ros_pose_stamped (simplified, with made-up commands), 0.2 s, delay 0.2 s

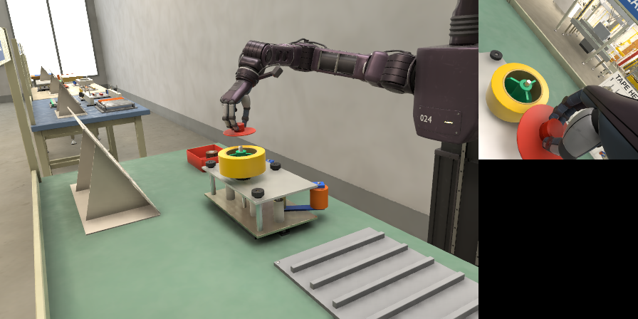R 521 -292 220, -1 0 -100, 97 25 -1, 20, tips 13 22 104, 21 54 105, 7 55 105, -8 35 47, -18 35 43. Base. Camera 967 615 445, -42 -86 -30, -89 46 -7
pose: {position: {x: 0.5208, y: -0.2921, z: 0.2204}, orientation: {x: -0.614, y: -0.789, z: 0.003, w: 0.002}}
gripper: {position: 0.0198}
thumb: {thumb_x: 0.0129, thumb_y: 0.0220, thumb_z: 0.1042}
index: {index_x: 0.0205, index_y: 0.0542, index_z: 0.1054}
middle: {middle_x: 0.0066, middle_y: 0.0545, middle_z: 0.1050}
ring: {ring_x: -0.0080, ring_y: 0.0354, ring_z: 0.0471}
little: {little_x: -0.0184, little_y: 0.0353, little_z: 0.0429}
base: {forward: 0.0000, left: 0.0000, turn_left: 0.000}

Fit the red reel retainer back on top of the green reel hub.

pose: {position: {x: 0.5605, y: -0.2116, z: 0.2332}, orientation: {x: -0.605, y: -0.796, z: -0.001, w: 0.003}}
gripper: {position: 0.0050}
thumb: {thumb_x: 0.0169, thumb_y: 0.0536, thumb_z: 0.0906}
index: {index_x: 0.0173, index_y: 0.0363, index_z: 0.0983}
middle: {middle_x: 0.0048, middle_y: 0.0384, middle_z: 0.0977}
ring: {ring_x: -0.0082, ring_y: 0.0347, ring_z: 0.0477}
little: {little_x: -0.0181, little_y: 0.0353, little_z: 0.0430}
